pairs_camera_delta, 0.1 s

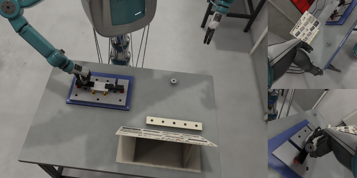R -272 -50 1294, -4 54 84, 100 5 1, 10, tips -3 28 124, 32 63 125, 6 45 69. L 414 -294 1306, -2 55 84, 41 -76 51, 83, tips 15 2 125, 21 -95 126, 4 -96 125. Base. Camera 1180, 4 -54 -84

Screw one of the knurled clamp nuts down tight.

R: position x=+0 y=+0 z=+0 grip=-10 thumb thumb_x=+8 thumb_y=+7 thumb_z=+0 index index_x=-5 index_y=-8 index_z=-2 middle middle_x=+0 middle_y=+0 middle_z=+0 | L: position x=+0 y=+0 z=+0 grip=-1 thumb thumb_x=+0 thumb_y=+0 thumb_z=+0 middle middle_x=+0 middle_y=+0 middle_z=+0 | base forward=+0 left=+0 turn_left=+0.0
